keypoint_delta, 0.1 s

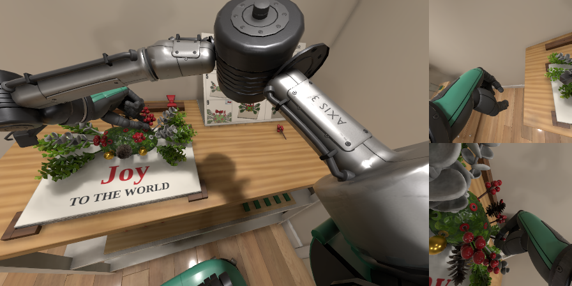R -158 272 309, 69 69 21, -21 -8 97, 0, tips 15 39 124, 17 53 126, 6 44 68, -10 42 60, -22 40 54. L -421 108 69, -7 100 6, 70 10 -70, 10, tips 15 -29 125, 16 -65 126, 6 -43 74, -10 -40 66, -22 -39 60. Base. Head -26 32. Camera 1162, 9 72 68, 99 -12 0

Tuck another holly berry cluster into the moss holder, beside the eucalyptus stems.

R498504500t500504499i501496498m500500500r500500500l500500500 L500500500497499503504500497t500500500i500500500m500500500r500500499l500500500 E501500
